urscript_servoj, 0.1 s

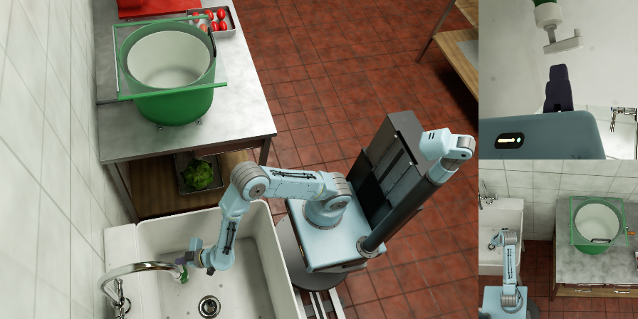R joints 0 51 23 113 -150 63 133, 659 83 742, 79 -25 -56, 31 95 0, 0. Torso joints 394. Base. Camera 606 542 2151, -16 -51 -85, -97 23 5
servoj([0.0082, 0.8945, 0.3961, 1.9799, -2.6191, 1.0956, 2.3189])
rq_move(255)
set_torso([0.394])
set_base([0.000, 0.000, 0.0000])

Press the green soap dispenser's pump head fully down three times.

servoj([0.0085, 0.8621, 0.4033, 2.0059, -2.6116, 1.1024, 2.3186])
rq_move(113)
set_base([0.000, 0.000, -0.0001])
